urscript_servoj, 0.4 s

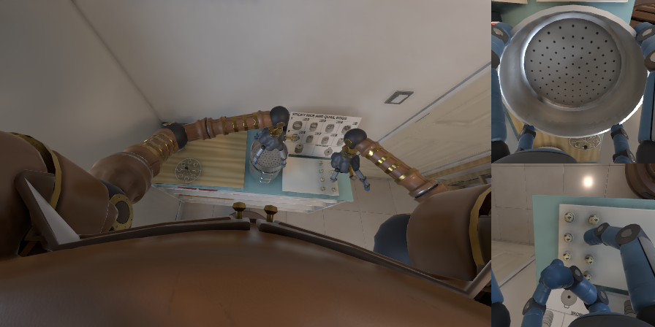R joints 84 61 -116 109 49 -96 -12, 446 -480 195, -22 -23 -95, 64 70 -31, 96, tips 0 -141 158, 35 0 179, 0 -26 113, -35 0 179. L joints 20 49 -90 102 49 -98 125, 522 -84 255, -1 0 -100, -70 -71 0, 195, tips 0 108 179, 108 1 179, 1 -108 179, -107 1 179. Torso joints 651. Base. Camera 96 2 1051, 39 4 -92, 10 -100 0
servoj([1.4685, 1.0575, -2.0193, 1.8950, 0.8636, -1.6782, -0.2130]) # right
rq_move(130) # right
set_thumb([0.000, -0.141, 0.158]) # right
set_index([0.035, 0.000, 0.179]) # right
set_middle([0.000, -0.026, 0.113]) # right
set_ring([-0.035, 0.000, 0.179]) # right
servoj([0.3513, 0.8473, -1.5755, 1.7775, 0.8599, -1.7030, 2.1747]) # left
rq_move(0) # left
set_thumb([0.000, 0.108, 0.179]) # left
set_index([0.108, 0.001, 0.179]) # left
set_middle([0.001, -0.108, 0.179]) # left
set_ring([-0.107, 0.001, 0.179]) # left
set_torso([0.651])
set_base([0.000, 0.000, 0.0000])

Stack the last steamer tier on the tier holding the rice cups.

servoj([1.5013, 0.9739, -2.0179, 1.6959, 0.8388, -1.6098, -0.1524]) # right
rq_move(131) # right
set_index([0.034, 0.000, 0.178]) # right
servoj([0.3521, 0.8478, -1.5748, 1.7785, 0.8611, -1.7034, 2.1738]) # left
rq_move(18) # left
set_thumb([0.003, 0.096, 0.183]) # left
set_index([0.084, 0.002, 0.185]) # left
set_middle([0.002, -0.091, 0.184]) # left
set_ring([-0.087, 0.003, 0.184]) # left
set_base([0.000, 0.000, -0.0002])
